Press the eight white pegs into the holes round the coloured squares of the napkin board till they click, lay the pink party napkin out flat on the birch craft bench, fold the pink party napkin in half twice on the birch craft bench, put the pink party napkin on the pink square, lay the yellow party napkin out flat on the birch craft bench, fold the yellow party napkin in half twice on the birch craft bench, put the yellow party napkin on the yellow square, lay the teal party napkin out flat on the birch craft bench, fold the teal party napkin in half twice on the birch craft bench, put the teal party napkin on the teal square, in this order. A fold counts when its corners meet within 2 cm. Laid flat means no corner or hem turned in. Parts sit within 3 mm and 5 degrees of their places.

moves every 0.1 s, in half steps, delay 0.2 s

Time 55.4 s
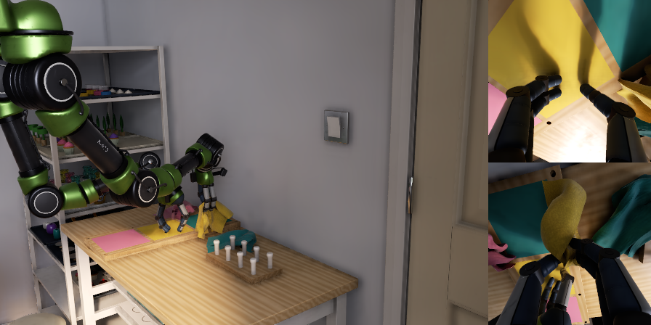C512 R465625653506600504548501412000t500495645i512506646m488506647e425582562 L435641648501600500599499484027t500524645i512480646m488480646e344602609

hold
L495524497t500497500i500502501m500502501
L496524497t500502502i500497502m500497502
Lt500505503i500494503m500494503
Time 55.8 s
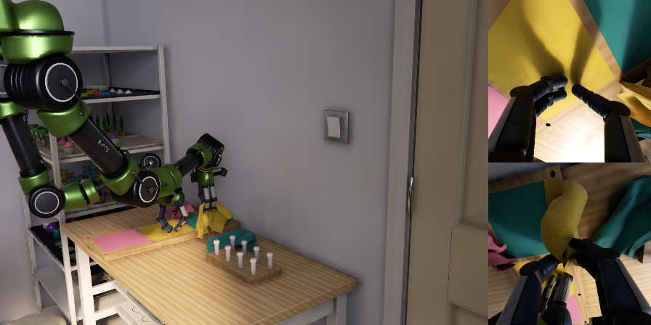C512 R465625653506600504548501412000t500495645i512506646m488506647e425582563 L435643649500600500599500484004t500511640i512489642m488490642e344602609

L498526498t500507504i500493504m500493504
Lt500509504i500493504m500493504
Li500493504m500492504
Lt500510504i500492504
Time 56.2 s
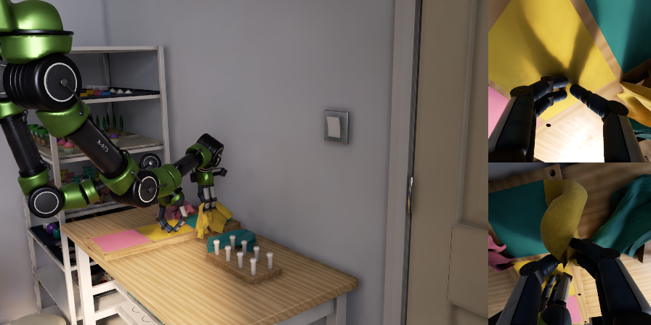C512 R465626653506600504548501412000t500495645i512507646m488506647e425582563 L435643649500600500599500484003t500509640i512489642m488489642e344602609

Lm500492504
Lt500511505m500492504
L495528497m500492504
Li500492504
hold
Lm500492504
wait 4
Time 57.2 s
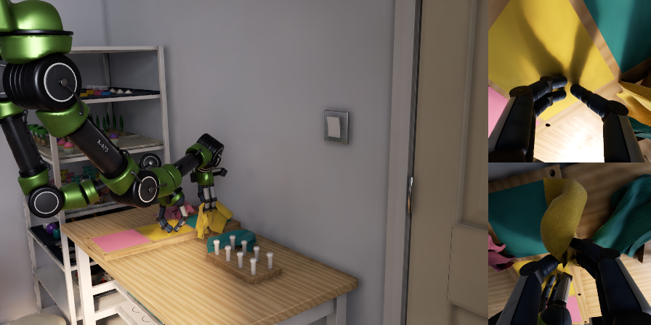C512 R465626653506600504548501412000t500495645i512507646m488506647e425582563 L436643649500600500599500485004t500510641i512488643m488488643e344602609

hold
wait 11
Ri500474485
hold
hold
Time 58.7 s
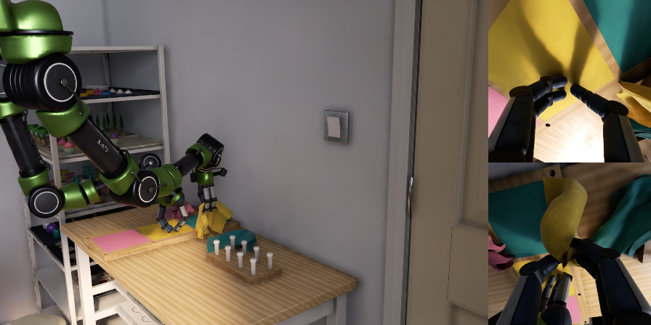C512 R465626653506600504548501412000t500495645i512507646m488506647e425582563 L436643649500600500599500484004t500510641i512488643m488488643e344602609

hold
hold
hold
hold
